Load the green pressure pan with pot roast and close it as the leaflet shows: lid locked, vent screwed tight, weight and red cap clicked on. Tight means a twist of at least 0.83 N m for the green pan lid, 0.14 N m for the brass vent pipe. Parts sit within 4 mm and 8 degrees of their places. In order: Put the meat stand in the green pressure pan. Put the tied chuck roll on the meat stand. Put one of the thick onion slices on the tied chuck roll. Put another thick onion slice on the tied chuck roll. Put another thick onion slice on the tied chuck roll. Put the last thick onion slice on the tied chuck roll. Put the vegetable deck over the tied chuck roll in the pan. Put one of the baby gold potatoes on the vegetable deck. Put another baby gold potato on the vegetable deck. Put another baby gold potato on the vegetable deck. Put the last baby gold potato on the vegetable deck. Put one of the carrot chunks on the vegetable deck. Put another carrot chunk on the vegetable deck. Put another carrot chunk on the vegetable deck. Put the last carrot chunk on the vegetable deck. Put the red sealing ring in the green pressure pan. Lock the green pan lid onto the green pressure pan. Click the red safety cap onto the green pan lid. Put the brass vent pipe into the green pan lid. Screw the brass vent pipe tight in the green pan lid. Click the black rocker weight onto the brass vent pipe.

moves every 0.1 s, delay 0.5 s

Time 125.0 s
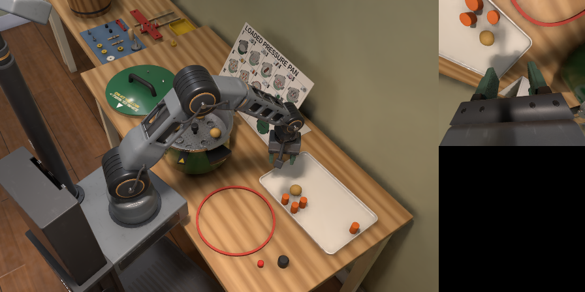C551 R556777463499600500401499513055e492678439

R500511500
hold
R500501501
R499500501
hold
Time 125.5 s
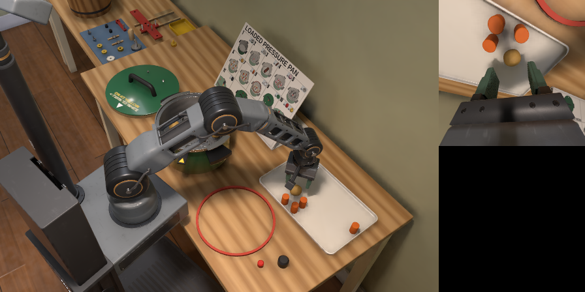C551 R568793454499600500405499532055e504692437

hold
hold
R499512500
R499523500
R499528500
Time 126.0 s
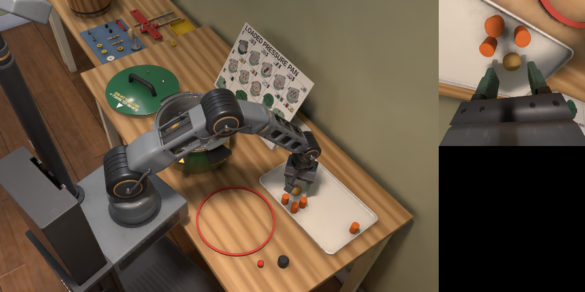C551 R568796455500600500405500532055e505693438

R500523501500500499500
R500513500
R500504500
hold
R500500500500500500479
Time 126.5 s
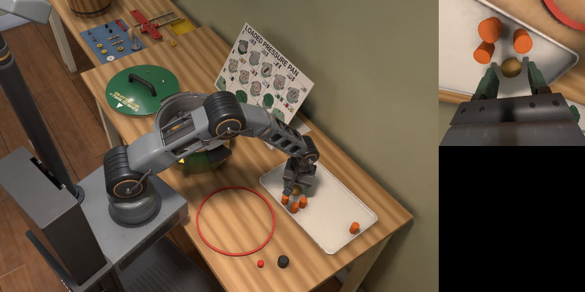C551 R568803455499600500405500532055e506696438

hold
hold
hold
hold
hold
hold
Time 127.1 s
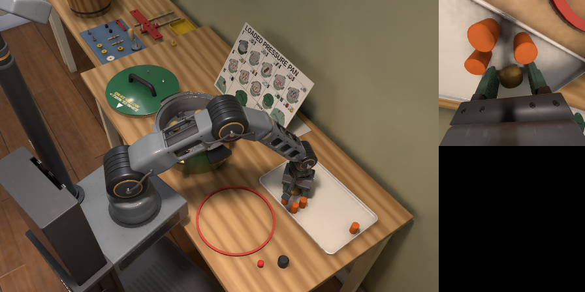C551 R568808455500600500405500532055e508700439

R500500500500500500495
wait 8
R500490500
R500477499
R500459500
R500446500
R499439501
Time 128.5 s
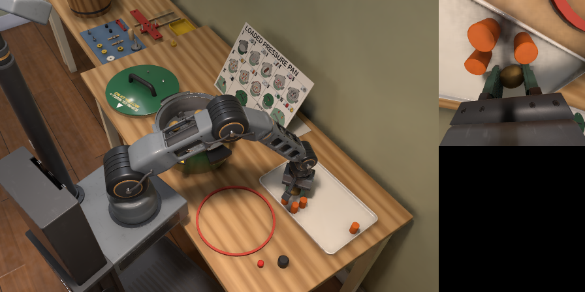C551 R568808455500600500405500532037e508700439

R497437502
R486441505500502501500
R474449509500504501500
R458465515500506500500
R445481519500508500500
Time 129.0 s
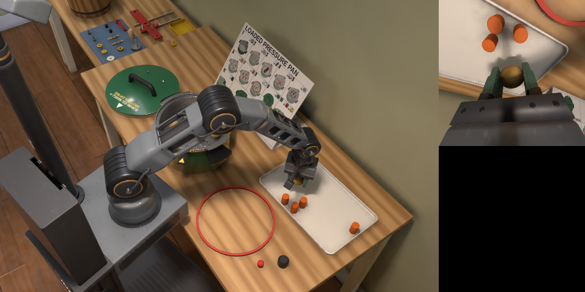C551 R568788455501600500405501532037e503690437

R439494521500509501500
R437499522500509501500
R437501522500509501500
R437501521500510501500
R438500521500510501500
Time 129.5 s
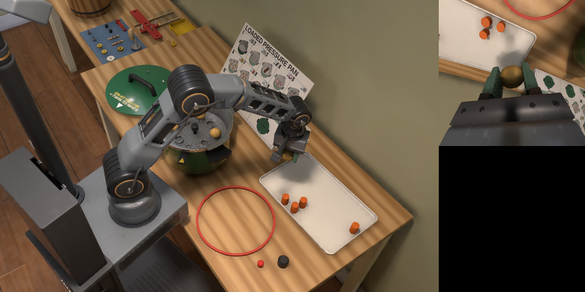C551 R554763460501600500408501538037e487672435

R438500521501509500500
R438500521501509500500
R439500521500509501500
R441505520500509501500
R443514519500509501500
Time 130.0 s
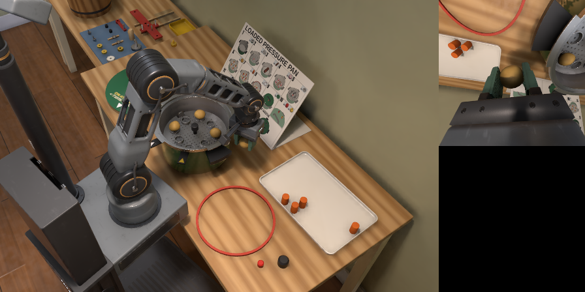C551 R521762471501600499416501554037e466661435

R455529515501507501500
R469541512501505501500
R484540507
R494531503
R499520500
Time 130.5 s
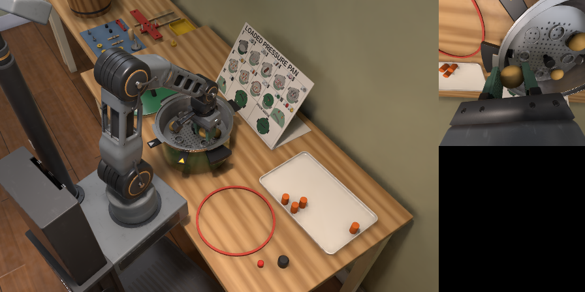C551 R488763481501600499426501567037e450657432

R500511500
R500505500
R500502500
hold
hold
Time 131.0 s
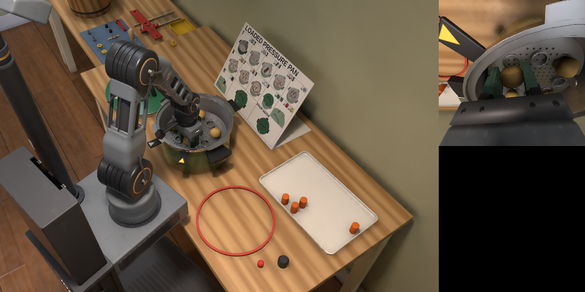C551 R477781486500600500430500572037e453660444

hold
R500505500
R500510500
R500510500
R500507500500500500515
R500503500500500500510
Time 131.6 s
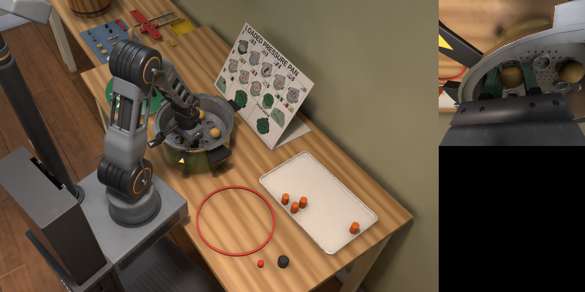C551 R477783486500600500430500572037e455661446

hold
hold
hold
hold
hold
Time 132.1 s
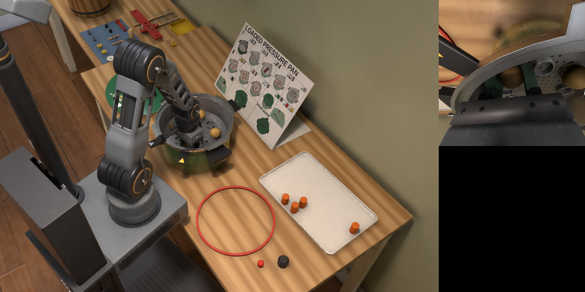C551 R477786486500600500430500572037e456663449

hold
R500491500
R501479500
R503462498500501500500
R508451496500501500492
R521453490500501500500
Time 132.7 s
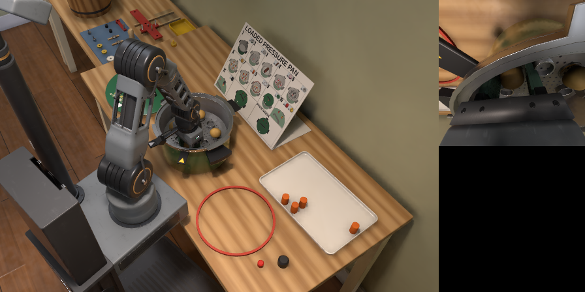C551 R477787486500600500430500572047e457663450

R536463485500502499500
R548479480501503499500
R554491477501504498500
R557499475501504498500
R558502474501504498500
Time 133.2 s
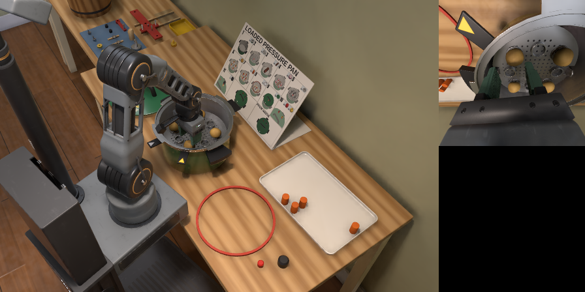C551 R479769484500600501431500572047e450658437

R558505473501504498500
R557509473500503497500
R556514474500503497500
R555519474501504498500
R554522474501504498500
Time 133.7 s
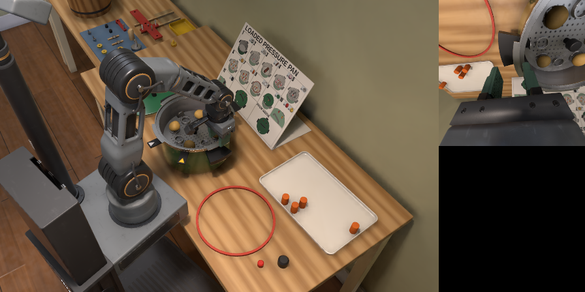C551 R506762473502600503436499576039e453657431

R552523475501503498500
R552523476501503497500
R553524475500504497500
R552524475500504498500
R550524477501503498500
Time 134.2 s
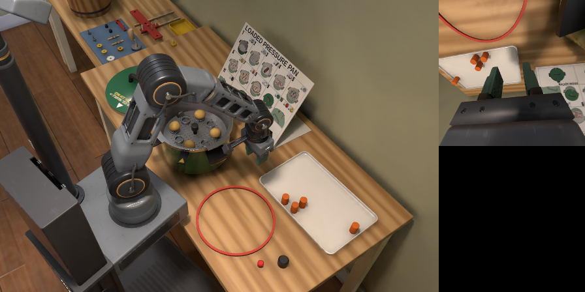C551 R536768459505600505441499581039e471663433

R540527482501502498500
R527530487500502498500
R514529493
R505525498
R501518500
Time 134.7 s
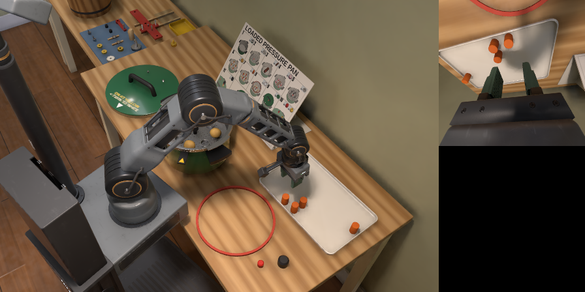C551 R563780446508599506446500584039e492676431

R500510500
R500505500
hold
hold
hold
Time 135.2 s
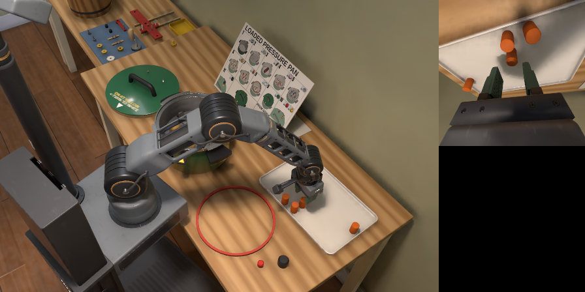C551 R573794442510599506448500585039e504689429

hold
R499510500
R499520500
R499523500
R499519500501500500500
R499511500
hold
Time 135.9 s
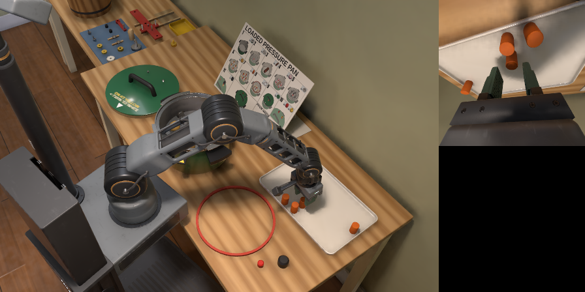C551 R574796442510599506448500585039e505691430

hold
R500500500500500500479
hold
R500501500
hold
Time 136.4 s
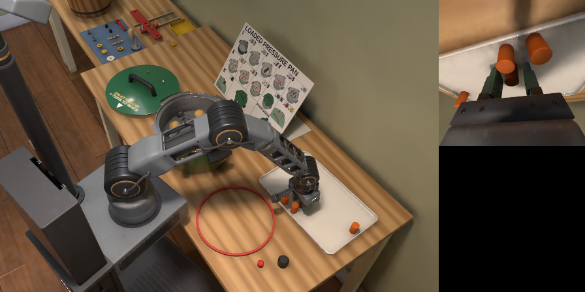C551 R573805442510599507448500585039e508696430

hold
hold
hold
R500500500500500500493
R500500500500500500504
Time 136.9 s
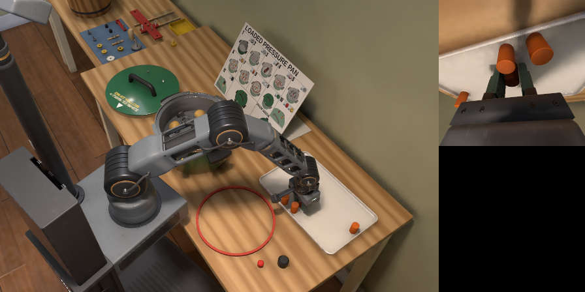C551 R573806442510599507448500585024e508696430

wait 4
R500489500
R500475499
R500457499
R498445500
R494437504500502500500
R488437507500504501500
R477442513500508501500
R465451518500511501500
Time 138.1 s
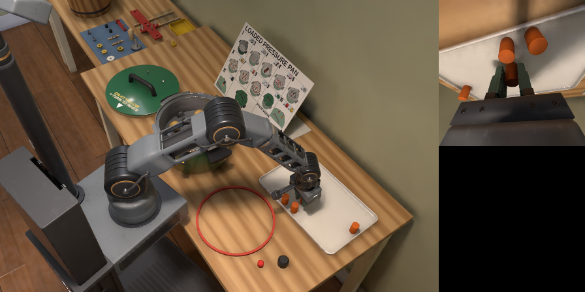C551 R573798442510599507448500585023e507693430

R454464524499514500500
R447476528499517500500
R443489529500518501500
R441496530501519501500
R440500531500519501500
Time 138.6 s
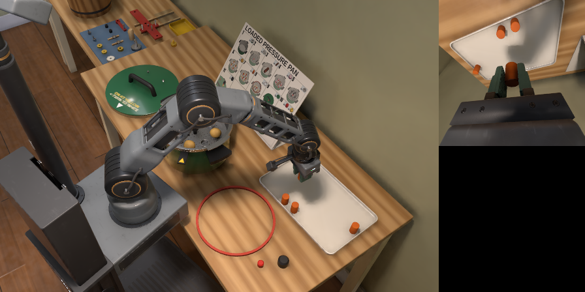C551 R566767446511599506455500590023e491675429

R440501531500519501500
R440503530501519501500
R441504529501519501500
R441506530500519501500
R440507530500519501500
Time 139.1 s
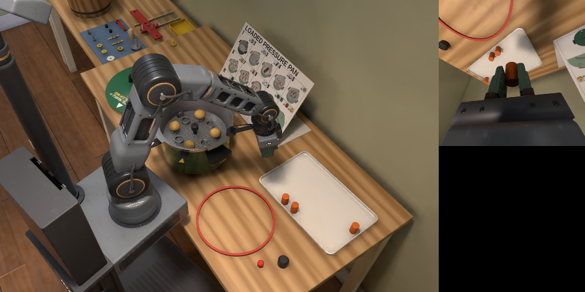C551 R537758460513599502486500599023e468661431

R440509529500519501500
R442511529501519501500
R442514530501519501500
R444516529500518501500
R452520524500515501500
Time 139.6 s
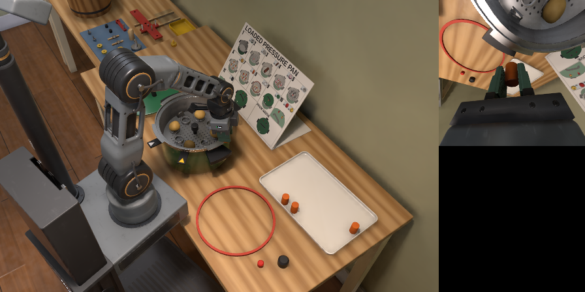C551 R505760476512599497521500598023e452657431

R465524518501511501500
R480527510501506501500
R492526504
R498520501
R500512500500500500500
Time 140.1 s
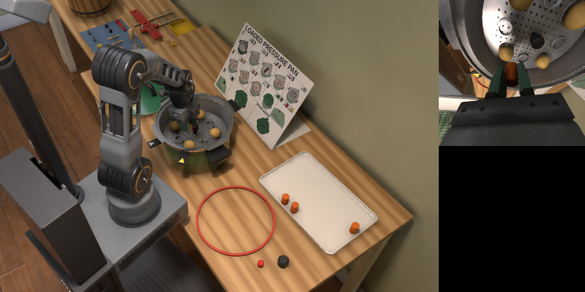C551 R475766491511599493553500585023e447657437

hold
hold
R500500500
hold
hold
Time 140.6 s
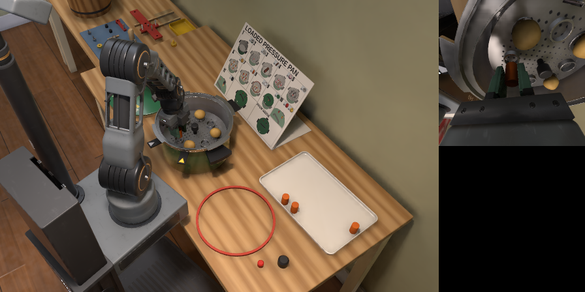C551 R467778495510599493559500581023e448661449

R499503500
R499505501
R499508501
R499510501
R500510500
R500508500500500500514
R500504500500500500509
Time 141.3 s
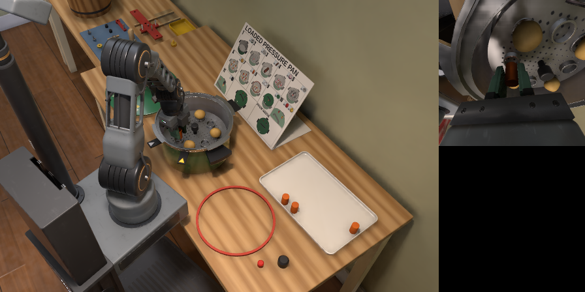C551 R467779495510599493559500581023e449662450

hold
hold
hold
hold
hold
